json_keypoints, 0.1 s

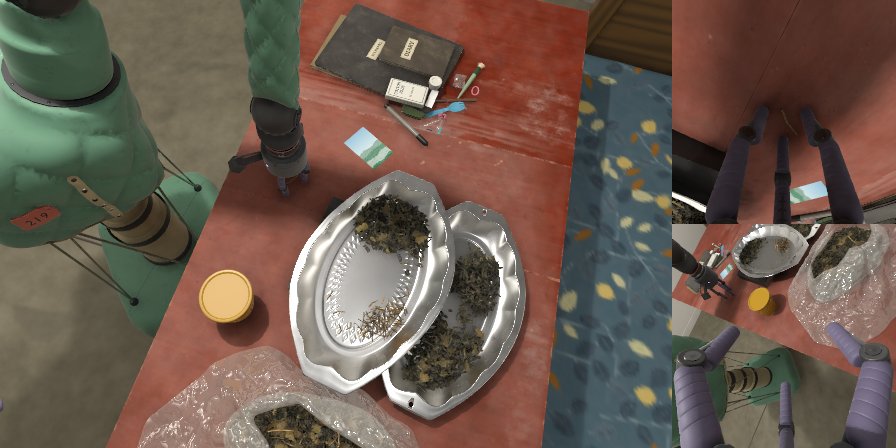R 540 -84 253, -1 77 -64, 100 3 3, 102. L 268 397 12, 0 0 -100, -97 -24 0, 44. Camera 664 286 805, -31 18 -93, 47 88 1
{"right": {"points": [540.4, -176.0, 330.0, 478.7, -85.4, 251.9, 600.5, -81.7, 255.0]}, "left": {"points": [267.7, 396.5, 132.1, 236.6, 388.8, 12.1, 298.8, 404.3, 12.1]}}

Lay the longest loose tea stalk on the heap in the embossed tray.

{"right": {"points": [540.6, -175.8, 329.7, 478.9, -85.2, 251.5, 600.8, -81.5, 254.8]}, "left": {"points": [267.3, 395.1, 125.9, 241.0, 388.5, 6.0, 293.5, 401.7, 5.9]}}
